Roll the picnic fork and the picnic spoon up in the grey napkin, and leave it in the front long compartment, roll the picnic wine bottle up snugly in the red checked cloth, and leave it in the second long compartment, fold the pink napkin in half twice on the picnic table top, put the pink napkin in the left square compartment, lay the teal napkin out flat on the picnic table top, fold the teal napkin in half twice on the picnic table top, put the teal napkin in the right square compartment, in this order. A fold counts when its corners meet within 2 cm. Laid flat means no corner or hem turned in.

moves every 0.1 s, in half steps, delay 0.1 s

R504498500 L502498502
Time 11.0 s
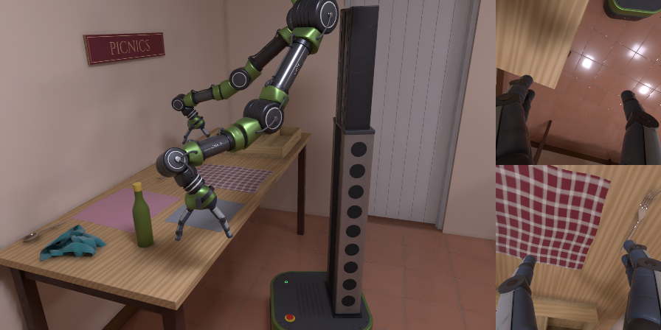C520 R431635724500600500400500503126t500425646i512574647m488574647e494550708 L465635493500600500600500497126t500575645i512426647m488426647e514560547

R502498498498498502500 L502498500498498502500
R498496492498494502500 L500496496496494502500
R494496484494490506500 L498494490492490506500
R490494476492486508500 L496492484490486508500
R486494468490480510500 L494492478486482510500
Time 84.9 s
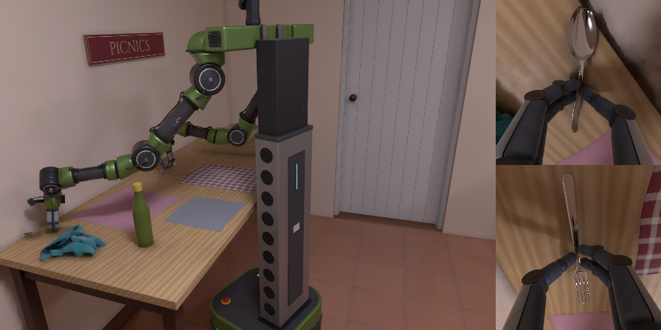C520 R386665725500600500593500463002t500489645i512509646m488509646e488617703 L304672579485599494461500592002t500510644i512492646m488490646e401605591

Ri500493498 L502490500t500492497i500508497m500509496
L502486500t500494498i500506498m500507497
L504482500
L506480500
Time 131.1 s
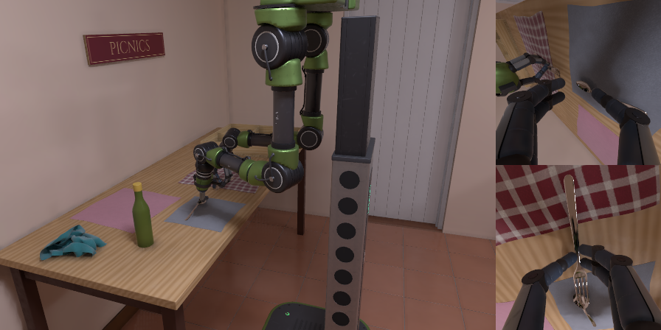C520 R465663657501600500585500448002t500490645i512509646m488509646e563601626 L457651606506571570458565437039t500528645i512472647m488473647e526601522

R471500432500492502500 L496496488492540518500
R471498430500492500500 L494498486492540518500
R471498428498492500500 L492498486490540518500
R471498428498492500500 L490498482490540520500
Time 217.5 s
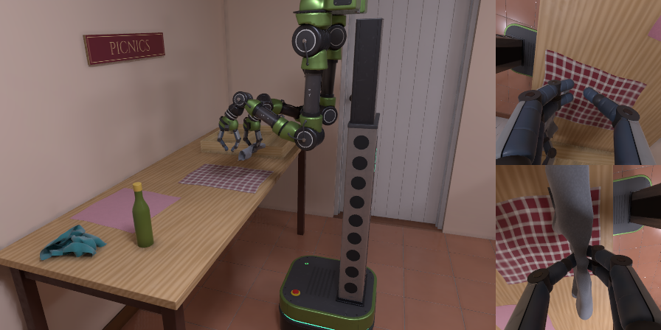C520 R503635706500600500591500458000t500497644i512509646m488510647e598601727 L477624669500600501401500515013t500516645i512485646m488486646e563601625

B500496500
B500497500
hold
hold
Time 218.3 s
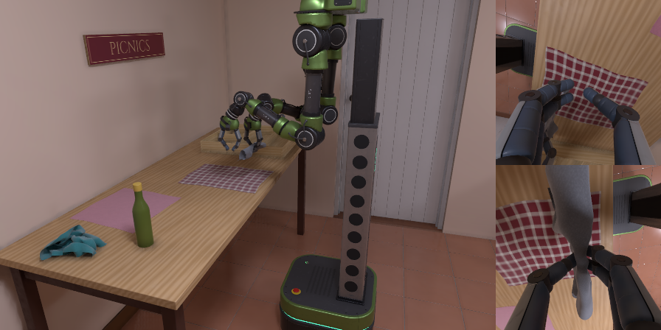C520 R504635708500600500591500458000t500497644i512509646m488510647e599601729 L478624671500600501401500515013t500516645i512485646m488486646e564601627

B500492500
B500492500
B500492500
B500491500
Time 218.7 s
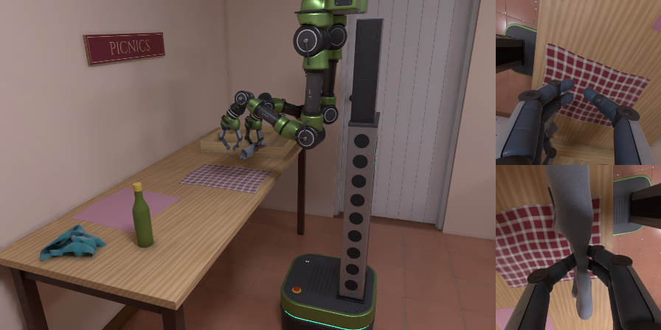C520 R505635711500600500591500458000t500497644i512509646m488510647e600601732 L479624674500600501401500515013t500516645i512485646m488486646e565601630

B500490500
B500490500
B501490500
B501490500
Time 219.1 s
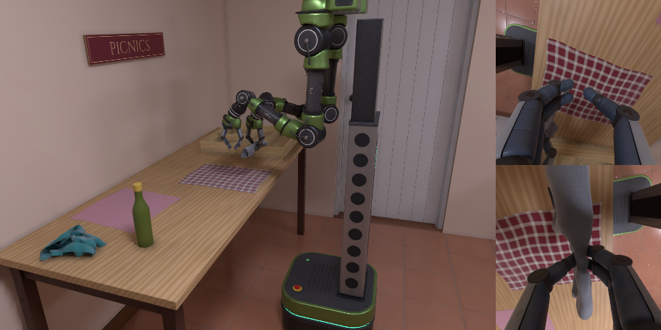C520 R507635715500600500591500458000t500497644i512509646m488510647e602601737 L480624678500600501401500515013t500516645i512485646m488486646e566601634

B500490500
B499490500
B500491500
B500493500
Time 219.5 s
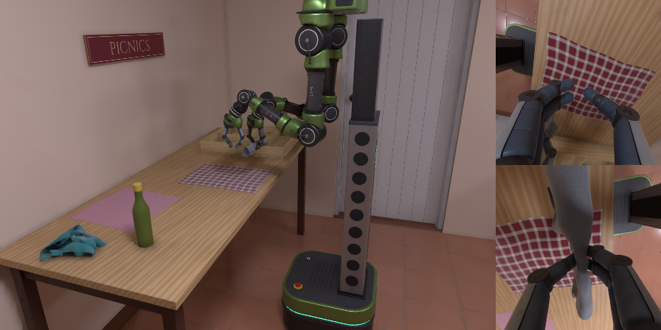C520 R508635720500600500591500458000t500497644i512509646m488510647e603601741 L482624683500600501401500515013t500516645i512485646m488486646e568601638

B500494500
B500494500
B500496501
B500498501
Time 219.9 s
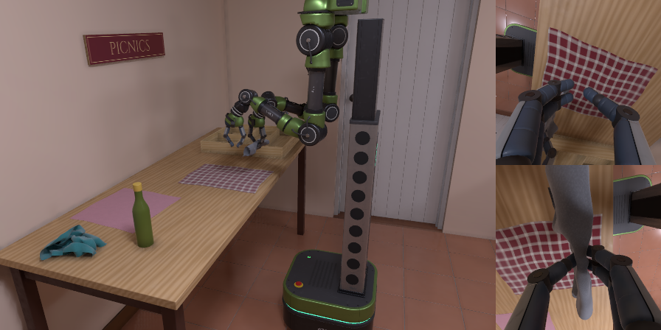C520 R509635722500600500591500458000t500497644i512509646m488510647e604601743 L483624685500600501401500515013t500516645i512485646m488486646e569601640

hold
B500499499
hold
B500499500
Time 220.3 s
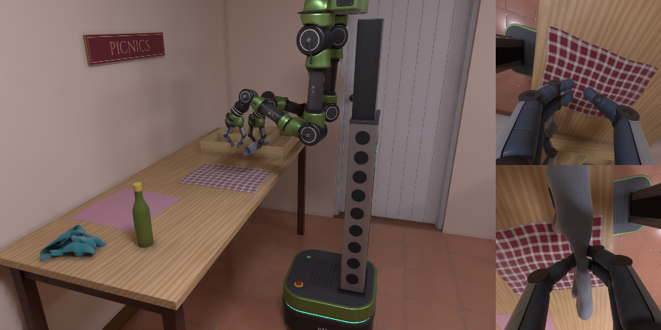C520 R509635722500600500591500458000t500497644i512509646m488510647e604601743 L483624685500600501401500515013t500516645i512485646m488486646e569601641

B500498501
B500497500
B500496500
B500496500
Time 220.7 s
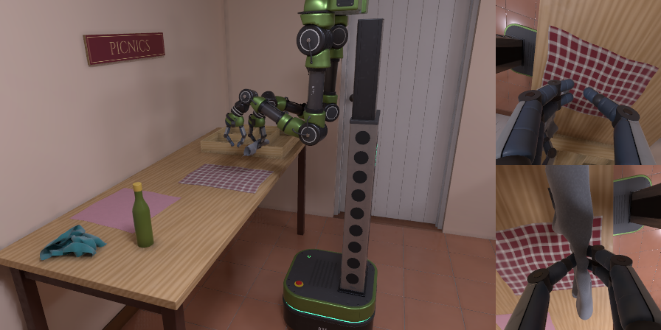C520 R510635723500600500591500458000t500497644i512509646m488510647e605601744 L483624686500600501401500515013t500516645i512485646m488486646e569601642

B500496500
B500495500
B500494500
B500494500
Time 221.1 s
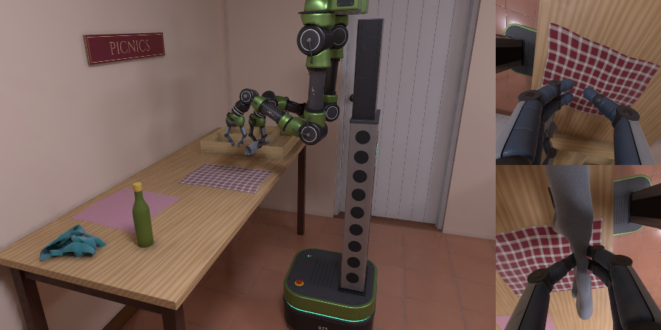C520 R510635725500600500591500458000t500497644i512509646m488510647e605601746 L484624688500600501401500515013t500516645i512485646m488486646e570601644

B500494500
B500493500
B500492500
B500491500
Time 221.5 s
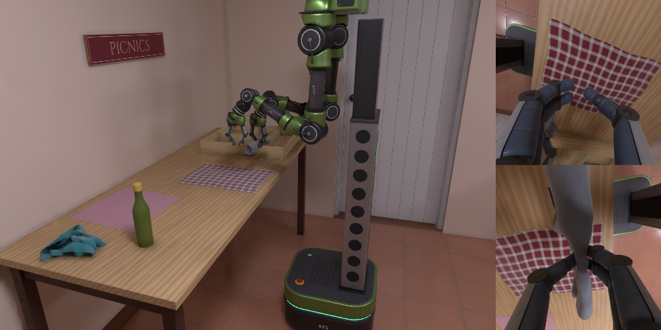C520 R511635728500600500591500458000t500497644i512509646m488510647e606601749 L485624691500600501401500515013t500516645i512485646m488486646e571601647

B500491500
B500491500
B500490500
B500489500
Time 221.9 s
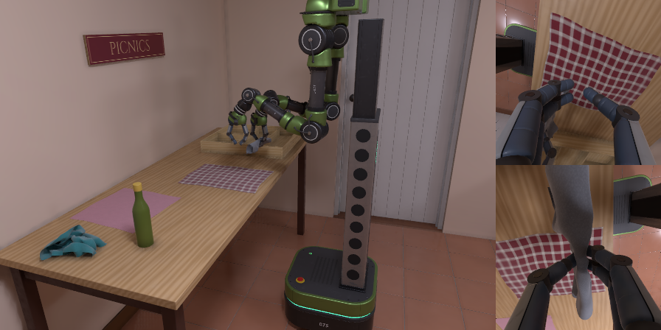C520 R513635732500600500591500458000t500497644i512509646m488510647e608601753 L486624695500600501401500515013t500516645i512485646m488486646e572601651

B500489500
B500489500
B500488500
B500487501
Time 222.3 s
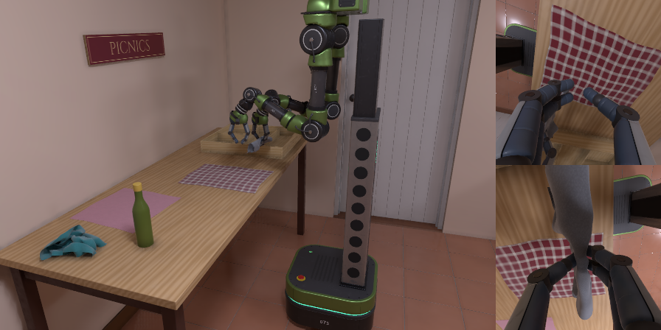C520 R515635736500600500591500458000t500497644i512509646m488510647e610601758 L488624699500600501401500515013t500516645i512485646m488486646e574601655

B500487501
B500487500
B500487500
B500486500
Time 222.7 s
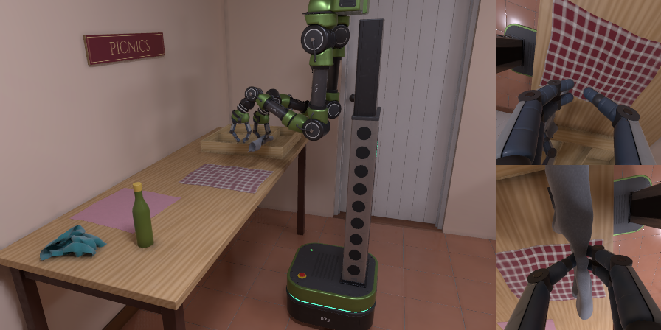C520 R516635742500600500591500458000t500497644i512509646m488510647e611601763 L490624705500600501401500514013t500516645i512485646m488486646e576601661

B500486500
B500485500
B500485500
B500484500
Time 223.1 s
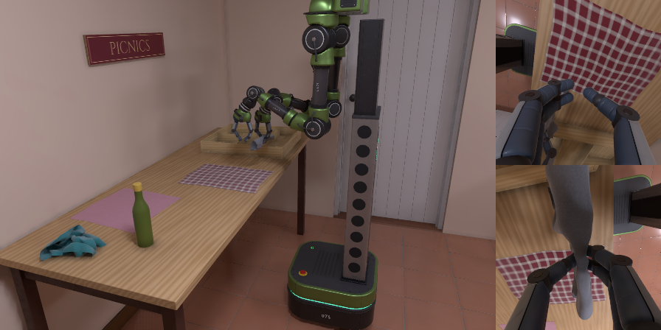C520 R519635747500600500591500458000t500497644i512509646m488510647e614601769 L492624710500600501401500514013t500516645i512485646m488486646e579601667

B500484500
B500484500
B500484500
B501484500
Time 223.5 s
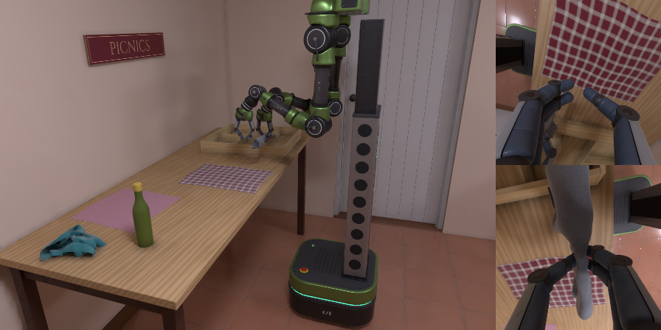C520 R521635754500600500591500458000t500497644i512509646m488510647e616601776 L495624717500600501401500514013t500516645i512485646m488486646e581601673

B501484500
B500483500
B500483501
B500483501
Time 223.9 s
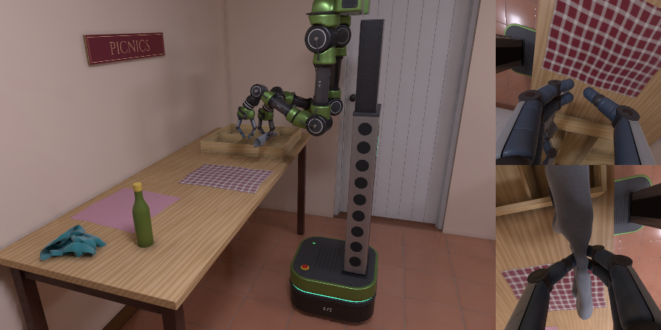C520 R523635761500600500591500458000t500497644i512509646m488510647e618601783 L497624724500600501401500514013t500516645i512485646m488486646e583601680

B500482500
B500482500
B500483500
B500483500
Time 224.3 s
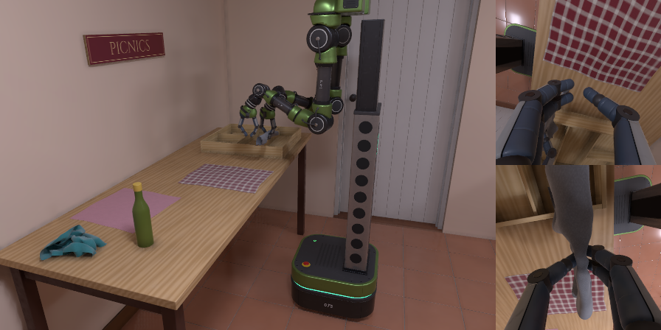C520 R526635768500600500591500458000t500497644i512509646m488510647e621601790 L500624731500600501401500514013t500516645i512485646m488486646e586601687

B500482500
B500482500
B500482500
B500482500
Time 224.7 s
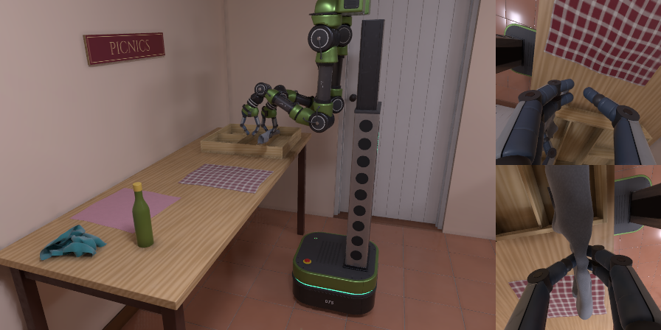C520 R529635775500600500591500458000t500497644i512509646m488510647e624601797 L502624738500600501401500514013t500516645i512485646m488486646e589601695

B500482500
B500482500
B500483500
B500483501
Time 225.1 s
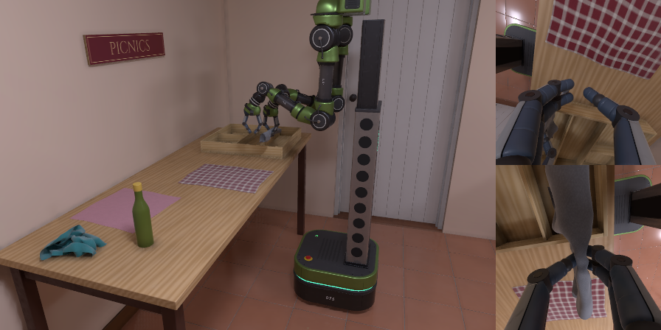C520 R531635783500600500591500458000t500497644i512509646m488510647e626601805 L505624746500600501401500514013t500516645i512485646m488486646e591601702

B500483501
B500482500
B500483500
B500483500
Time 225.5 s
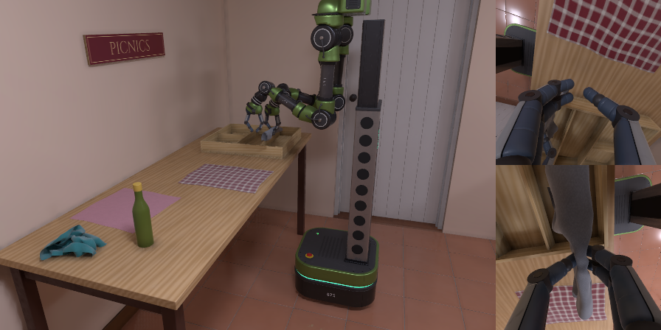C520 R534635790500600500591500458000t500497644i512509646m488510647e629601812 L508624753500600501401500514013t500516645i512485646m488486646e594601709

B500483500
B500483500
B500484500
B500484500
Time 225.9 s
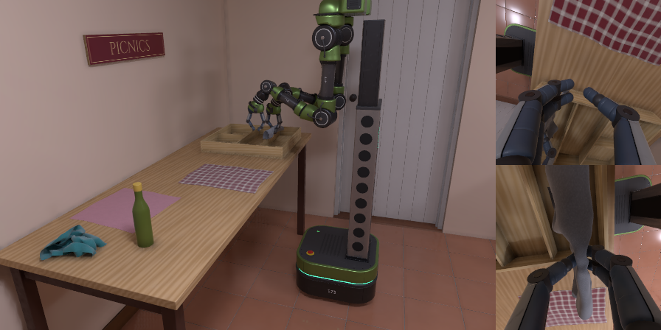C520 R537635797500600500591500458000t500497644i512509646m488510647e632601819 L510624760500600501401500514013t500516645i512485646m488486646e597601716

B500484500
B500485500
B500485500
B500485500
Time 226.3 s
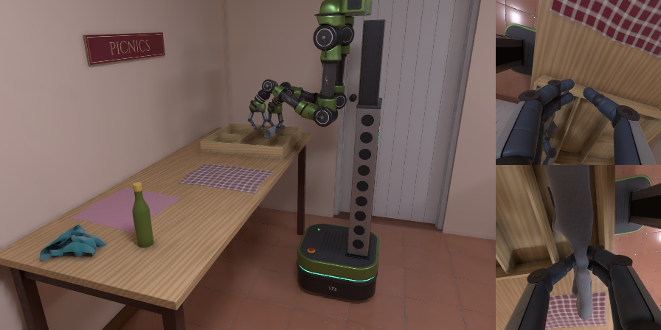C520 R539635803500600500591500458000t500497644i512509646m488510647e634601825 L513624766500600501401500514013t500516645i512485646m488486646e599601723

B500485501
B500486501
B500486500
B500487500
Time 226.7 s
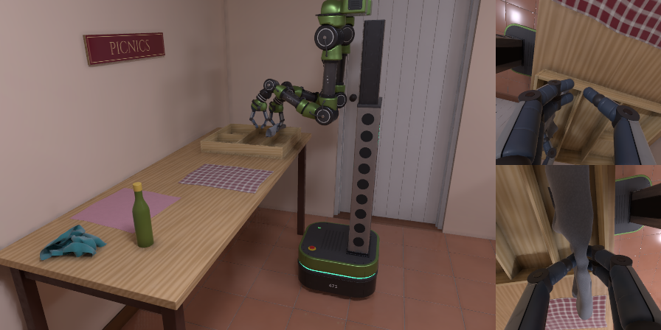C520 R541635809500600500591500458000t500497644i512509646m488510647e636601831 L515624772500600501401500514013t500516645i512485646m488486646e601601728

B500487500
B500488500
B500488500
B500488500
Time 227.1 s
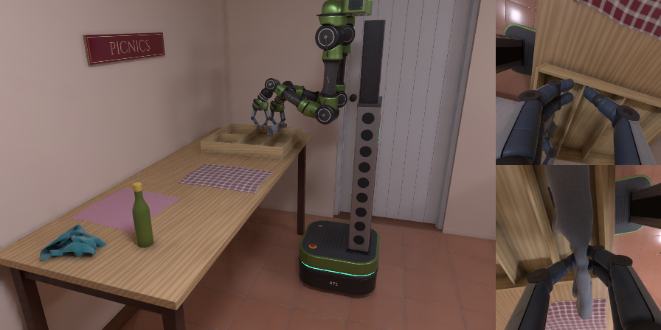C520 R543635814500600500591500458000t500497644i512509646m488510647e638601836 L517624777500600501401500514013t500516645i512485646m488486646e603601734

B500489500
B500489500
B500490500
B500490500
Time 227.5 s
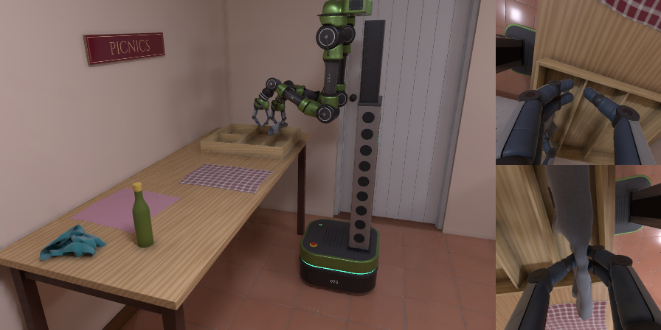C520 R545635819500600500591500458000t500497644i512509646m488510647e639601841 L518624782500600501401500514013t500516645i512485646m488486646e605601738

B500491500
B500491500
B500492500
B500493500
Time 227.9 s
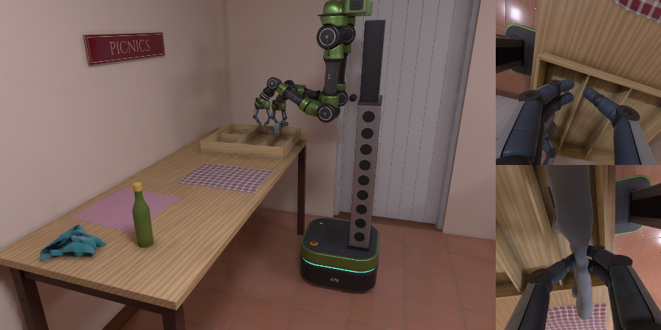C520 R546635823500600500591500458000t500497644i512509646m488510647e641601844 L520624785500600501401500514013t500516645i512485646m488486646e606601742

B500493500
B500493500
B500494500
B500495500
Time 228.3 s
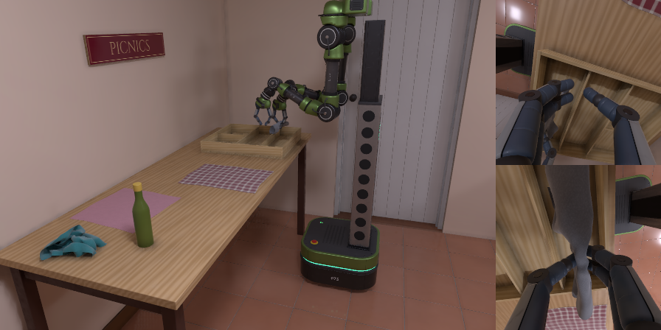C520 R547635825500600500591500458000t500497644i512509646m488510647e642601847 L521624788500600501401500514013t500516645i512485646m488486646e607601744

B500496500
B500496500
B500497500
B500497500
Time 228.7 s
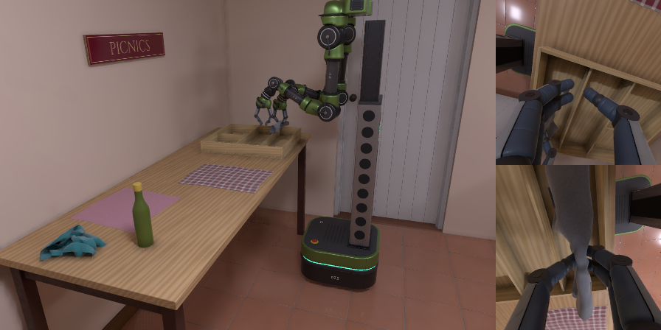C520 R548635827500600500591500458000t500497644i512509646m488510647e642601849 L521624790500600501401500514013t500516645i512485646m488486646e608601746

hold
B500498500
hold
hold
